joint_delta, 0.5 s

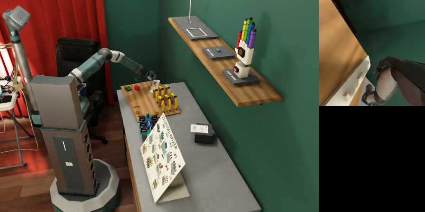R joints 43 58 74 -4 -54, 600 -536 52, -4 -63 -77, 100 -6 0, 20, tips 16 22 106, 17 71 107, 6 44 74. Torso joints 602. Base. Camera -1441 -743 1258, 81 7 -58, 9 -100 0

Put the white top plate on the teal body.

R499527492482500500t500500500i500500500m500500500 B500500500
